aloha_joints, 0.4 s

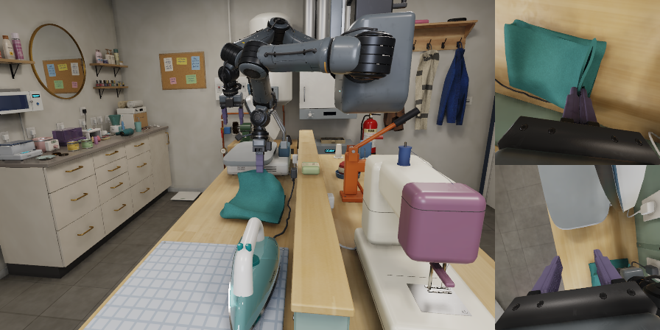R joints 124 22 -129 99 -76 22 67, 505 -222 304, 0 -26 -97, -100 0 0, 60. L joints 95 -19 -118 81 -73 12 8, 375 -85 121, 0 21 -98, 0 -98 -21, 5. Torso joints 632. Base. Camera 210 1111 452, 17 -95 -25, -99 -17 -3
[1.665, -0.331, -2.064, 1.405, -1.280, 0.204, 0.146, 0.05, 2.168, 0.381, -2.249, 1.724, -1.330, 0.387, 1.165, 0.64, 0.632, 0.000, 0.000, 0.000]

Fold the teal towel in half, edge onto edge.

[1.659, -0.323, -2.045, 1.472, -1.289, 0.175, 0.205, 0.00, 2.168, 0.381, -2.249, 1.724, -1.330, 0.387, 1.165, 0.64, 0.632, 0.000, 0.000, 0.000]
